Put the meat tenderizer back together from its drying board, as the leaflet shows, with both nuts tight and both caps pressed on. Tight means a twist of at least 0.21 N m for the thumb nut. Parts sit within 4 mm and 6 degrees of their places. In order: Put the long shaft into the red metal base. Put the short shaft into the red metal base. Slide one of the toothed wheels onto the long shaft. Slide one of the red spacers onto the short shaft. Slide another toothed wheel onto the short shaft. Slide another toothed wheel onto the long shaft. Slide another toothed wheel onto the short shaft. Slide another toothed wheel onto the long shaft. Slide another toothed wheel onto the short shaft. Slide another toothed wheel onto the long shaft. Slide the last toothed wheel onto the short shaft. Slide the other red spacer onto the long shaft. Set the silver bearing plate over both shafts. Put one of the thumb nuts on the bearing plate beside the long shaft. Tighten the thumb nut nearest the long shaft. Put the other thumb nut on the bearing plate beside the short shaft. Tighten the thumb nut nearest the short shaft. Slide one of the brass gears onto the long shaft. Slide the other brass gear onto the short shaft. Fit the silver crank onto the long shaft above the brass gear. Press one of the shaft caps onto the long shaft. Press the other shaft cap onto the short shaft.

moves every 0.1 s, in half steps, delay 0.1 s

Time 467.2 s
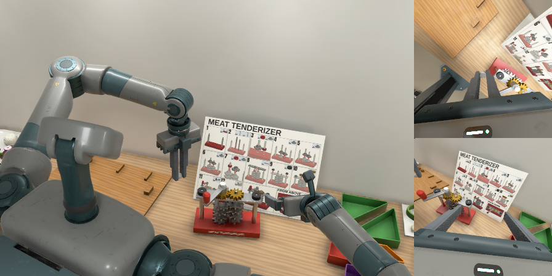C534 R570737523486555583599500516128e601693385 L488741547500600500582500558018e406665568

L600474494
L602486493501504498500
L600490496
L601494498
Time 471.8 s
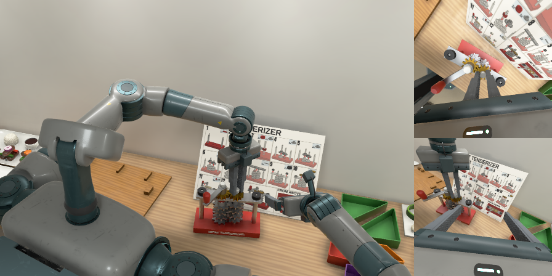C534 R570737523486555583599500516128e601694385 L532754545500600500584500554018e448677556

L498504501
hold
hold
hold
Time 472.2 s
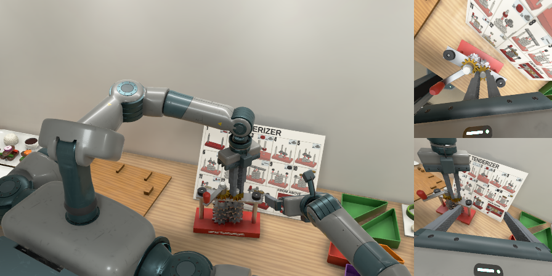C534 R570737523486555583599500516128e601694385 L532755546500600500584500554018e448677556

hold
L495500497
L495502497
L496504499
L498508499
L498512499
L498516499
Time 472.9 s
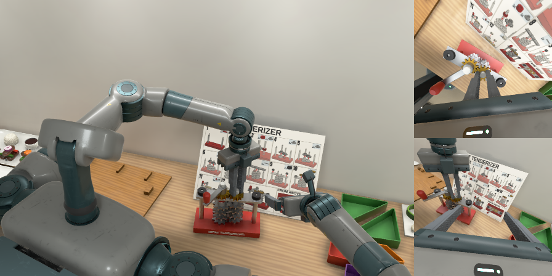C534 R570737523486555583599500516128e601694385 L532755546500600500584500554018e448677556

L498520501
L498522501
L498526501
hold
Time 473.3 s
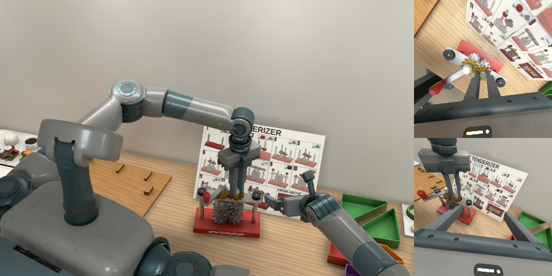C534 R569737523486555583599500516128e601694385 L532755546500600501584499554018e448678556

L496528501
hold
hold
L496528499
hold
L496528499
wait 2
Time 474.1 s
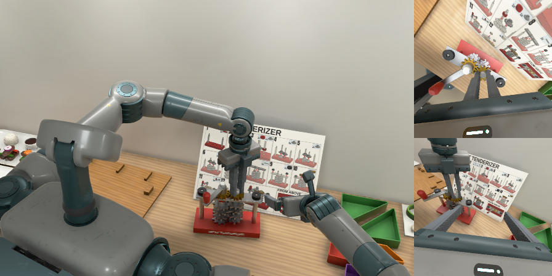C534 R570737523486555583599500516128e601694385 L532756546501600501584499554018e448678556

L496526499
L494524500
L494520500
L494518500
L496514499
L497510497
L497506497
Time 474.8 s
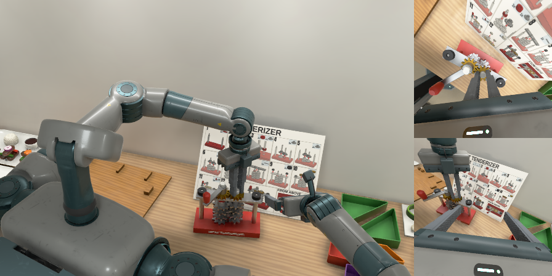C534 R570737523486555583599500516128e601694385 L532756546501600500584499554018e448678556

L495502497
L495498497
L494496500
L494494500
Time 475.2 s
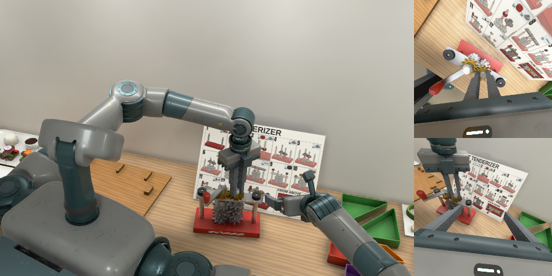C534 R570737523486555583599500516128e601694385 L532755546500600500584500554018e448678556

hold
L494494500
hold
hold
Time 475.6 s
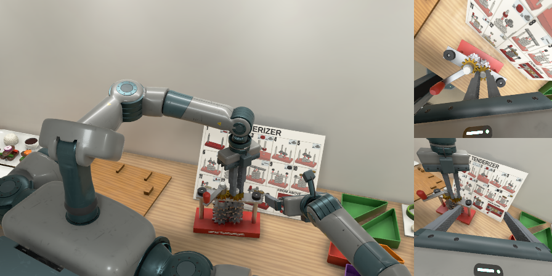C534 R570737523486555583599500516128e601694385 L532755546500600500584500554018e447677556

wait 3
L498498499
L498500499
L498504499
L498508499
L498510499
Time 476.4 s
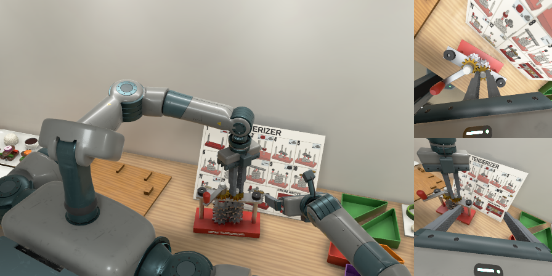C534 R570737523486555583599500516128e601694385 L532755546500600500584500554018e447677556

L498510499
L498512499
L498514501
hold
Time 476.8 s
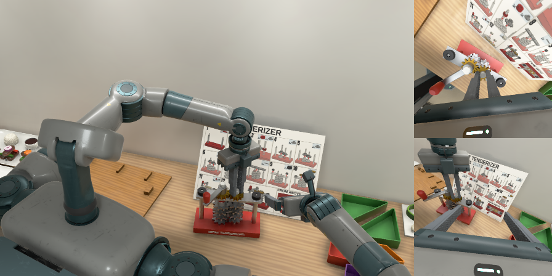C534 R570737523486555583599500516128e601694385 L532755546501600500584499554018e448678556

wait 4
L498512499
L496510499
L496508499
L496504499
L496502499
hold
hold
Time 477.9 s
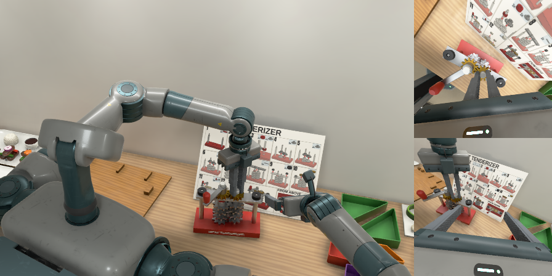C534 R570737523486555583599500516128e601694385 L532755546500600500584500554018e448678556

L496500499
hold
hold
L498500499500502500516
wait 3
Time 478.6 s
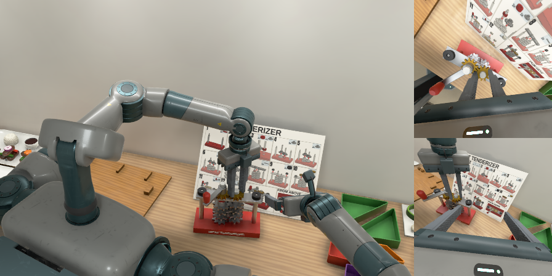C534 R570737523486555583599500516128e601694385 L532756546500600500584500554034e448678556

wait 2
L496494501
L496486501
L497476503
L497464503
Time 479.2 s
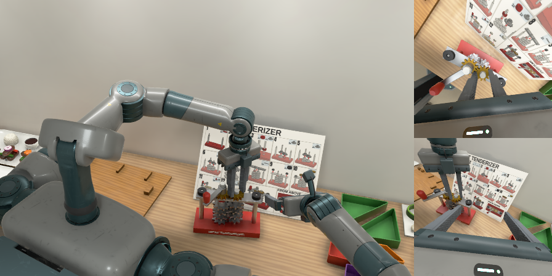C534 R570737523486555583599500516128e601694385 L532755546500600500585500553034e448678556

L494448502
L492436500
L483424498
L472422497498500499500
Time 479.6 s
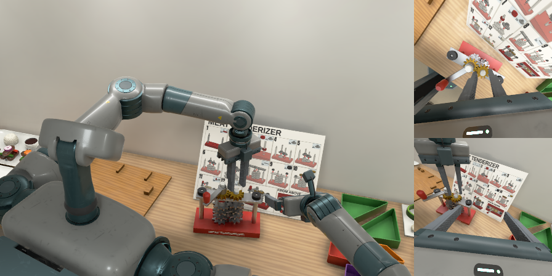C534 R570737523486555583599500516128e601694385 L532749546500600500584500554034e447674556

L454424500e461456510
L438426502495498497500
L422434504493500498500
L413440507493500496500
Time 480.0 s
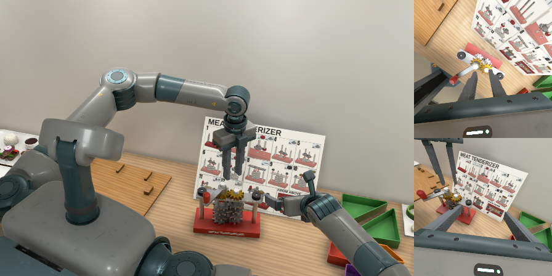C534 R570737523486555583599500516128e601694385 L527737546501600499584499554034e441667557

L405446507491500496500
L401448508493500496500
L396450507491500496500
L395452509491500496500
